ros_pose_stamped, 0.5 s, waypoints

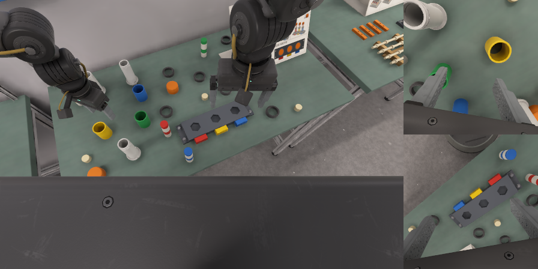R 377 -90 324, 0 0 -100, 0 100 0, 110. L 439 339 172, 1 0 -100, 37 93 0, 67. Base. Camera 110 0 713, 41 0 -91, 0 -100 0
right_pose: {position: {x: 0.3766, y: -0.0895, z: 0.3243}, orientation: {x: 0.000, y: -1.000, z: 0.000, w: 0.001}}
right_gripper: {position: 0.1100}
left_pose: {position: {x: 0.4392, y: 0.3394, z: 0.1723}, orientation: {x: 0.188, y: 0.982, z: 0.001, w: 0.005}}
left_gripper: {position: 0.0673}
base: {forward: 0.0000, left: 0.0000, turn_left: 0.000}

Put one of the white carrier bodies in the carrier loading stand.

right_pose: {position: {x: 0.3765, y: -0.0891, z: 0.3245}, orientation: {x: 0.000, y: -1.000, z: 0.000, w: 0.000}}
left_pose: {position: {x: 0.3485, y: 0.2718, z: 0.1617}, orientation: {x: 0.252, y: 0.968, z: 0.001, w: 0.000}}
